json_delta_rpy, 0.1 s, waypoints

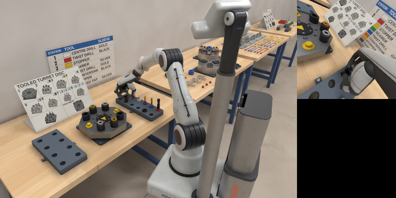R 631 -373 62, -1 0 -100, 97 25 -1, 13, tips 25 42 155, 25 91 156, 9 61 92, -14 58 82, -31 59 75. Base. Camera -132 803 855, 39 -78 -50, -89 -45 1

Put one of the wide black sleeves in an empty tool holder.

{"arm": {"position": {"x": 3.4, "y": 11.3, "z": 32.1}, "rotation": {"roll": -0.1, "pitch": -0.3, "yaw": 0.1}, "grip": 0.00, "thumb": {"thumb_x": 1.9, "thumb_y": 25.0, "thumb_z": -12.0}, "index": {"index_x": 4.4, "index_y": -22.3, "index_z": -11.2}, "middle": {"middle_x": 0.0, "middle_y": 0.5, "middle_z": -1.0}, "ring": {"ring_x": -0.2, "ring_y": 0.7, "ring_z": -1.2}, "little": {"little_x": 0.2, "little_y": 0.8, "little_z": -2.2}}, "base": {"forward": -0.4, "left": -0.8, "turn_left": 0.0}}
